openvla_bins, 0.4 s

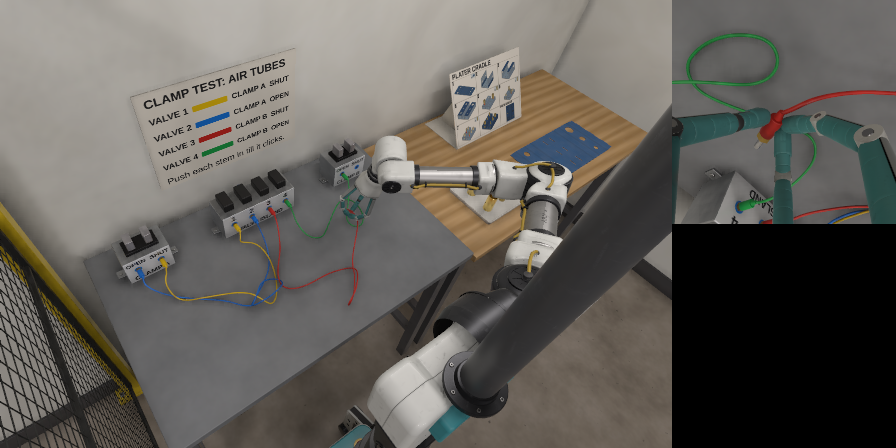R 43 -32 1324, -33 48 81, -46 67 -58, 6, tips 0 -20 199, 3 2 199, -5 2 200. Base. Camera 1955, 8 -62 -78

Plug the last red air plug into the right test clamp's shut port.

158 76 174 123 155 161 17 128 128 128 128 128 128 128 128 128 128 128 128
